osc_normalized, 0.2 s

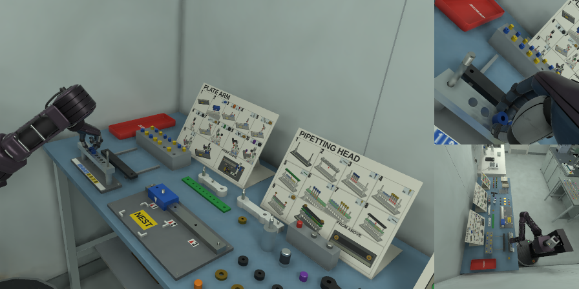R 410 -84 97, 0 0 -100, 100 -8 0, 13, tips 13 27 104, 20 53 105, 5 52 105, -8 35 50, -18 34 45. Base. Camera -198 -1293 800, 65 61 -45, 71 -70 7

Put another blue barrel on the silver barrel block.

[0.100, -0.001, 0.109, 0.000, 0.002, 0.015, 0.43, 0.000, -0.032, 0.000, 0.000, 0.028, -0.003, 0.000, 0.034, -0.003, 0.000, -0.001, 0.006, -0.001, 0.000, 0.007, 0.000, 0.000, 0.000]
